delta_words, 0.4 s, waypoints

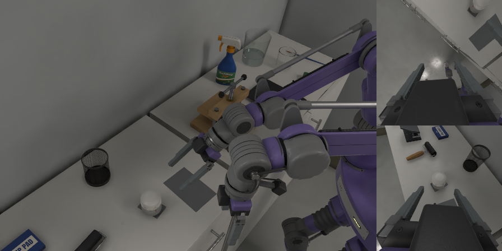R 36 816 619, -63 73 -26, -38 0 92, 80. L 155 737 425, 0 100 0, -9 0 100, 80. Camera 952, 6 70 71, 100 -8 0

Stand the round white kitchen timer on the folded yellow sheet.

done
